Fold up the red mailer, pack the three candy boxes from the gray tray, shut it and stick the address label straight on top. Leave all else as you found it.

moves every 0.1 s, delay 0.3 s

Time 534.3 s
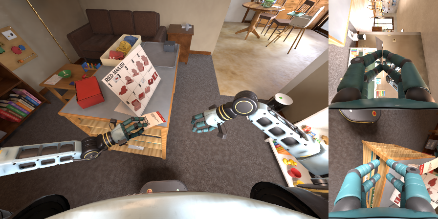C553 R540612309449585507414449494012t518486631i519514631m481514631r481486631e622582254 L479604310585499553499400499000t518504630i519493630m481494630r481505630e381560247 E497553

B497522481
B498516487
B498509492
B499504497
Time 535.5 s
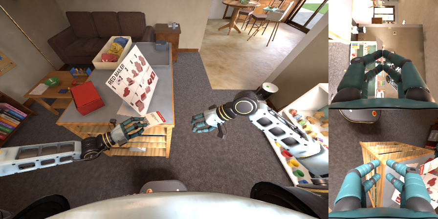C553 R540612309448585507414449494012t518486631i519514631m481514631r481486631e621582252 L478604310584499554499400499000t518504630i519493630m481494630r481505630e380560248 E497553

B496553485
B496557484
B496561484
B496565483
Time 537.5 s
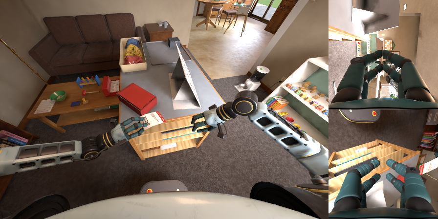C553 R540612309449586507414449494012t518486631i519514631m481514631r481486631e623582253 L479604310584499553499400499000t518504630i519493630m481494630r481505630e382560248 E497553

B497534491
B498528492
B498521494
B499515496
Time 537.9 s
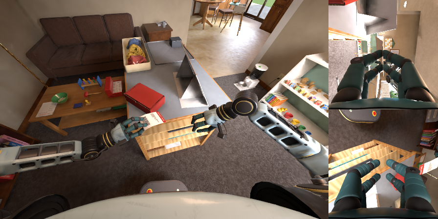C553 R540612309449585507414449494012t518486631i519514631m481514631r481486631e622582252 L479604310585499553499400499000t518504630i519493630m481494630r481505630e381560248 E497553

B499508498
B500505498
B501508493
B504516486
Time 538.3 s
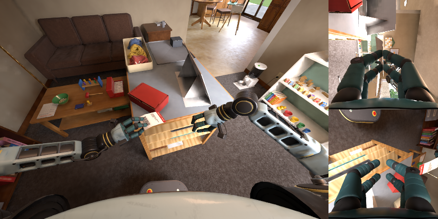C553 R541612309449585507414449494012t518486631i519514631m481514631r481486631e621582251 L479604310584499553499400499000t518504630i519493630m481494630r481505630e380560248 E497553

B506525478
B508534471
B509542464
B511549459
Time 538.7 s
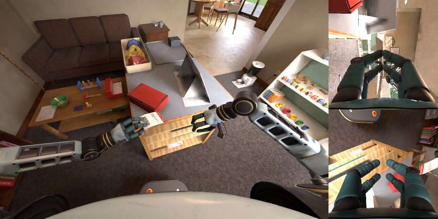C553 R540612309448585507415448493012t518486631i519514631m481514631r481486631e619582252 L478604310584499554500400499000t518504630i519493630m481494630r481505630e378560247 E497553

B513554453
B515559448
B516564444
B517567442
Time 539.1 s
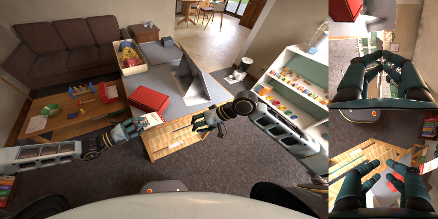C553 R540612309448585507414449493012t518486631i519514631m481514631r481486631e622582253 L478604310584499554499400499000t518504630i519493630m481494630r481505630e381560246 E497553

B517569441
B518570440
B518569440
Li500529480m500523486r500479488 B517567441
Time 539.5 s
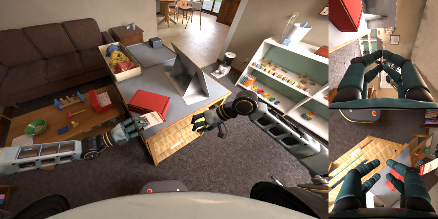C553 R540612309448585507414449494012t518486631i519514631m481514631r481486631e623582254 L479604310584499553499400499000t518504630i519493630m481494630r481505630e382560245 E497553

B516564444
B515561447
B514556452
B512550457
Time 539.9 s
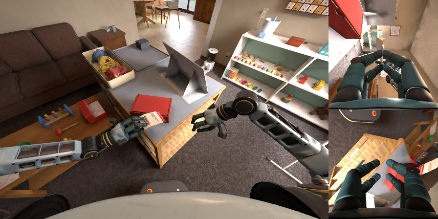C553 R540612309449585507414449494012t518486631i519514631m481514631r481486631e623582254 L479604310585499553499400499000t518504630i519493630m481494630r481505630e382559245 E497553

B510543463
B508536469
B506528476
B504519484
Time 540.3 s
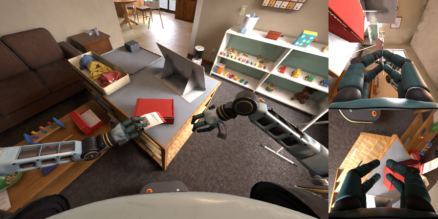C553 R541612309449586507414449494012t518486631i519514631m481514631r481486631e623582253 L479604310585499553499400499000t518504630i519493630m481494630r481505630e382560246 E497553

B502509492
hold
hold
hold
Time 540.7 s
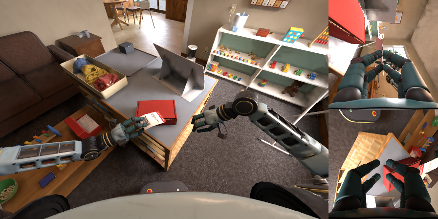C553 R541612309449586507414449494012t518486631i519514631m481514631r481486631e621582251 L479604310585499553499400499000t518504630i519493630m481494630r481505630e381560248 E497553

hold
hold
hold
hold
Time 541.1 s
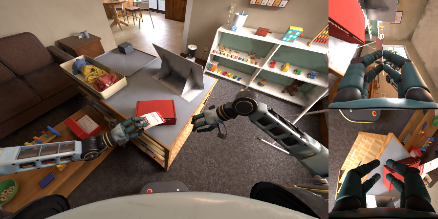C553 R540612309448585507414449494012t518486631i519514631m481514631r481486631e619582251 L478604310584499553499400499000t518504630i519493630m481494630r481505630e379560248 E497553

hold
R499501504 L500499503500497500500
R497501509500499501500 L500497508500494500500
R494501516499499501500 L499495513499490501500
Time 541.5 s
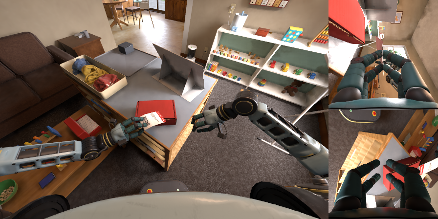C553 R540612309448585507414449494012t518486631i519514631m481514631r481486631e620582251 L479604310584499553499400499000t518504630i519493630m481494630r481505630e379560248 E497553

R491500521499498502500 L500494517499486501500
R490501524499498502500 L500494519499484501500
R489501525499498502500 L502495519499483501500
R488501525499498502500 L503495518499483501500
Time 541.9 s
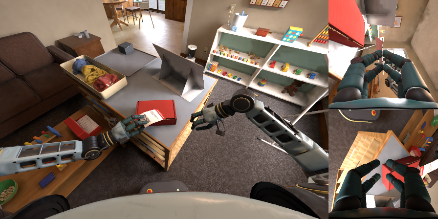C553 R539612313448585505415448493012t518486631i519514631m481514631r481486631e618584254 L478603313580500559500400500000t518504630i519494630m481494630r481505630e379560248 E497553

R487500525 L504497518499482501500
R487500525499498502500 L504498517499482501500
R487501524 L505499517499482501500
R486501524499498502500 L506500516499482501500
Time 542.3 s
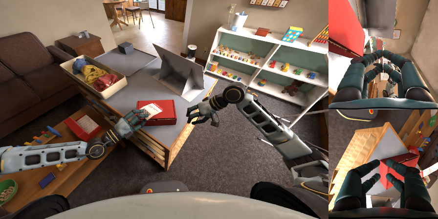C553 R535612321446584502416446492012t518486631i519514631m481514631r481486631e612588262 L478601320568501573500400501000t518504630i519494630m481494630r481505630e380563250 E497553

R486501523499499502500 L507500515498482502500
R485501523499498502500 L508501514498482502500
R485501522499499502500 L510501514497483502500e523512531
R484502522499498502500 L512502513496483501500
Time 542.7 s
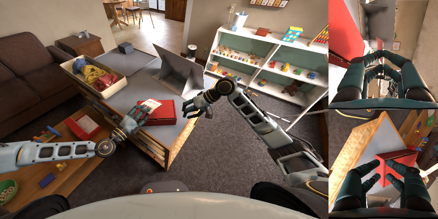C553 R531612329444583500418444491012t518486631i519514631m481514631r481486631e605590269 L479600326552502585501400502000t518504630i519494630m481495630r481505630e384566256 E497553

R484502521 L515503513495483501500
R483502521500498502500 L517504511495483501500
R482503520500499502500 L518505510495483501500
R482504520499499502500 L519507509495483501500
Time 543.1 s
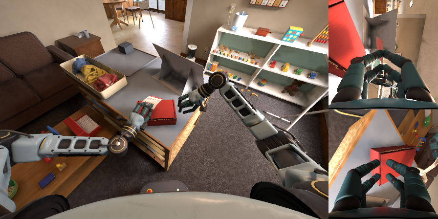C553 R525612337442581497419442490012t518486631i519514631m481514631r481486631e598590276 L482600331534507594502400506000t518504630i519494630m481495630r481505630e391571266 E497553

R482505519499499502500 L519509508495483501500
R481506519499499502500 L518510508495484501500
R481506518500499502500 L516511507494484501500
R480506518500499502500 L513514506494486501500
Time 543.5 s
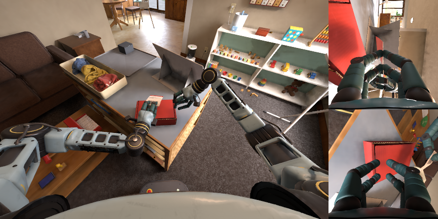C553 R519613344440580494421440490012t518486631i519514631m481514631r481486631e590590282 L487602335516512598501401512000t518504630i519494630m481495630r481505630e403577275 E497553

R480506518500499501500 L509517505493488501500
R482506515500499501500 L504519505494492501500
R485505511500499501500 L501520503494496500500
L500514502
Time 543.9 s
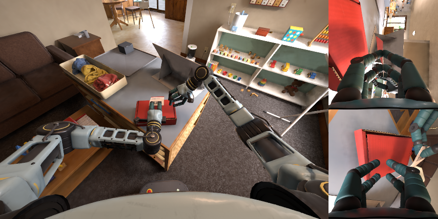C553 R513615350438578492422438489012t518486631i519514631m481514631r481486631e583588287 L492606338498519598500402519000t518504630i519494630m481495630r481505630e416583281 E497553

R496502502
R499501500 L500503499
hold
hold
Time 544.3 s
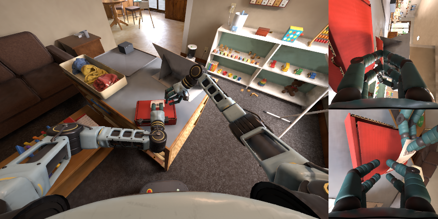C553 R508616354438578491423437488012t518486631i519514631m481514631r481486631e576586291 L492612339493525597499403525000t518504630i519494630m481495630r481505630e421586281 E497553

hold
L499502499
L500505499
L500508499
L500509499
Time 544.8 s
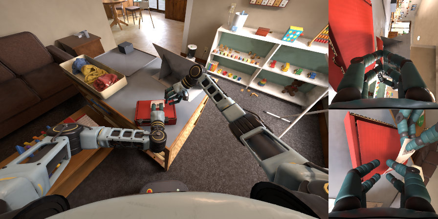C553 R508616354438578491423437488012t518486631i519514631m481514631r481486631e576586291 L492612339493525597499403525000t518504630i519494630m481495630r481505630e421587281 E497553

L500509499499500500500
L500507499497500500500
L500506498493500500500
L500504498491500500500
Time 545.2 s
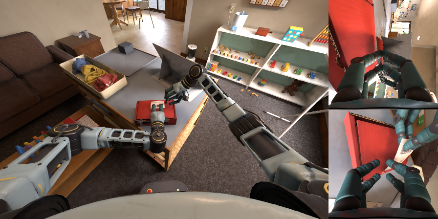C553 R508616354438578491423437488012t518486631i519514631m481514631r481486631e576586291 L492614339493525597498403525000t518504630i519494630m481495630r481505630e421587280 E497553

R497500499 L499504497489500499500
R494501499 L500504497489500499500e498493503
R489501499 L499505498489500499500
R485502499 L500505498489500500500
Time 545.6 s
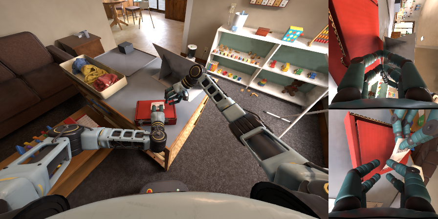C553 R508616354438578491423437488012t518486631i519514631m481514631r481486631e576586291 L492616339493531595498405531000t518504630i519494630m481495630r481505630e421587280 E497553

R483502499 L499506498488500500500
R482503499 L500507498488500500500
R483503498 L500508498488500499500
R483503498 L500508499489500499500
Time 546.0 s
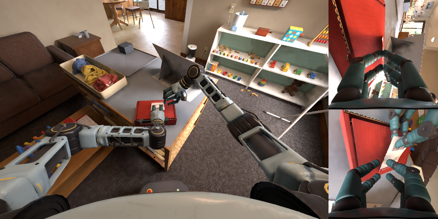C553 R505617354438578491423437488012t518486631i519514631m481514631r481486631e574586292 L492618338493542590498409542000t518504630i519494630m481495630r481505630e421586281 E497553

R484504498 L500507499489500499500
R484505498 L500506500489500500500
R484507497 L500505500488500500500
R485507497 L500504500489500499500
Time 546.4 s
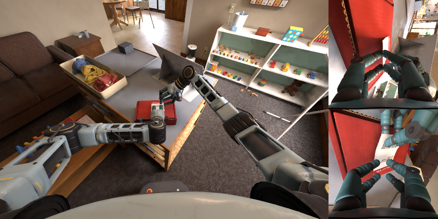C553 R500618354438578491423437488012t518486631i519514631m481514631r481486631e571586292 L492621338494554584497416554000t518504630i519494630m481495630r481505630e421586281 E497553

R487507497 L500503500490500499500
R490506497 L500502500492500499500
R493503497
R497502498 L500500499
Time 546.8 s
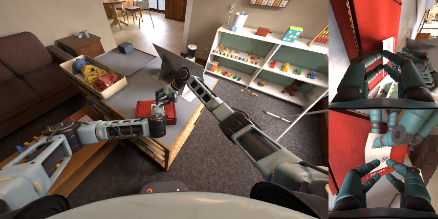C553 R494620354438578491423437488012t518486631i519514631m481514631r481486631e567586293 L492623338494565576497424565000t518504630i519494630m481495630r481505630e421585282 E497553

hold
hold
hold
hold
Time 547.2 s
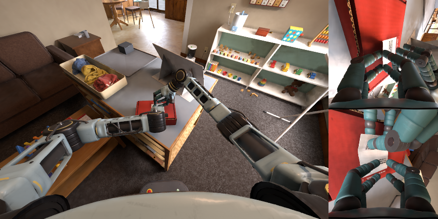C553 R492621353438578491423437488012t518486631i519514631m481514631r481486631e566586292 L492623338495570571496429570000t518504630i519494630m481495630r481505630e421585282 E497553

L500501499500501500500
L500501499500502501500
L500501499500503501500
L500500499500503500500
L500500499500503500500
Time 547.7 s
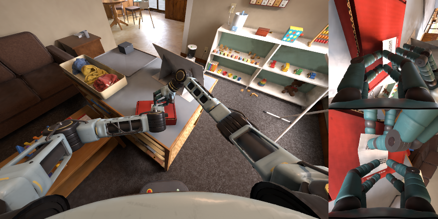C553 R492621353438578491423437488012t518486631i519514631m481514631r481486631e565586292 L492623338495570571496429570000t518504630i519494630m481495630r481505630e421585282 E497553

hold
L500500499500502500500t500483491m500521487r500477487
hold
hold
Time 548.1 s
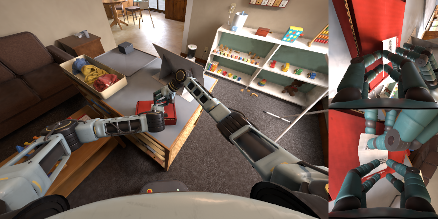C553 R492621353438578491423437488012t518486631i519514631m481514631r481486631e565586293 L492623338497570571499429570000t518504630i519494630m481495630r481506630e420584282 E497553

hold
R500501499
R500502499 L500501499500499500500
R499503499 L500501499500498500500
